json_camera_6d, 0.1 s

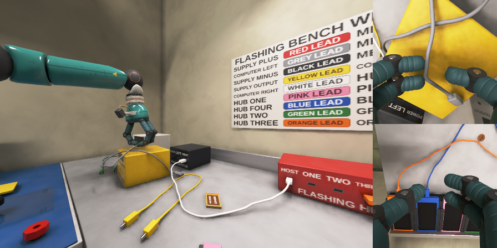R 496 -41 -37, 0 100 0, -80 0 61, 22, tips 0 -20 146, 12 19 147, -12 19 146. L -163 79 442, 11 99 1, -92 10 38, 20, tips 0 19 129, 12 -18 130, -12 -18 130. Base. Head 22 0. Camera 190, 0 -100 0
{"right": {"position": [0.496, -0.041, -0.037], "rotation": [-0.605, 0.002, -0.796, -0.796, 0.001, 0.605], "gripper": 0.022, "thumb": [0.000, -0.020, 0.146], "index": [0.012, 0.019, 0.147], "middle": [-0.012, 0.019, 0.146]}, "left": {"position": [-0.163, 0.079, 0.442], "rotation": [-0.372, 0.053, -0.927, -0.921, 0.101, 0.375], "gripper": 0.020, "thumb": [0.000, 0.019, 0.129], "index": [0.012, -0.018, 0.130], "middle": [-0.012, -0.018, 0.130]}, "base": [0.000, 0.000, 0.000], "head": [0.383, 0.000]}

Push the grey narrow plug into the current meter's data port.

{"right": {"position": [0.496, -0.041, -0.037], "rotation": [-0.605, 0.002, -0.796, -0.796, 0.001, 0.605], "gripper": 0.022, "thumb": [0.000, -0.020, 0.146], "index": [0.012, 0.019, 0.147], "middle": [-0.012, 0.020, 0.147]}, "left": {"position": [-0.164, 0.075, 0.452], "rotation": [-0.282, -0.025, -0.959, -0.959, 0.036, 0.281], "gripper": 0.021, "thumb": [0.000, 0.020, 0.129], "index": [0.012, -0.019, 0.130], "middle": [-0.012, -0.019, 0.130]}, "base": [0.000, 0.000, 0.000], "head": [0.381, 0.000]}
